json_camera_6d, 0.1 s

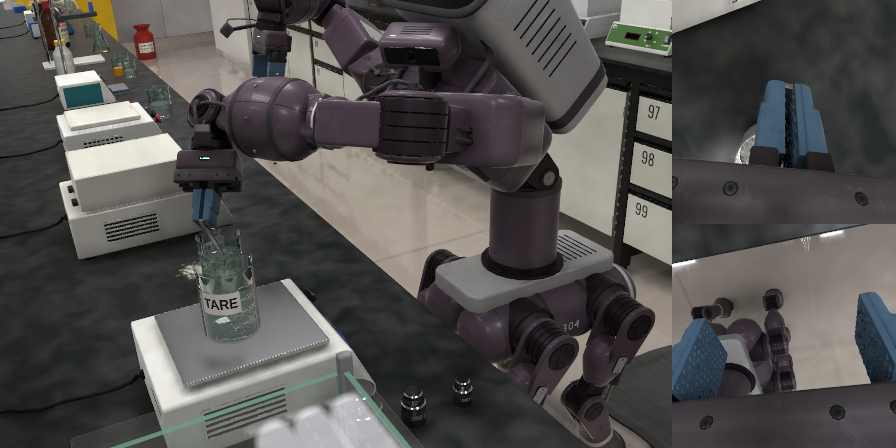R -159 -345 1620, -11 93 34, -41 -36 84, 94. L -202 -10 1075, -4 95 -31, -99 0 14, 5. Camera 574, -7 -91 -42
{"right": {"position": [-0.159, -0.345, 1.620], "rotation": [-0.904, 0.053, -0.425, -0.414, -0.356, 0.837], "gripper": 0.094}, "left": {"position": [-0.202, -0.010, 1.075], "rotation": [-0.131, -0.308, -0.943, -0.991, 0.003, 0.136], "gripper": 0.005}}

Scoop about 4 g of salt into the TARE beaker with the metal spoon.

{"right": {"position": [-0.159, -0.345, 1.620], "rotation": [-0.904, 0.053, -0.425, -0.414, -0.357, 0.837], "gripper": 0.094}, "left": {"position": [-0.204, -0.007, 1.058], "rotation": [-0.142, -0.152, -0.978, -0.990, 0.001, 0.143], "gripper": 0.000}}
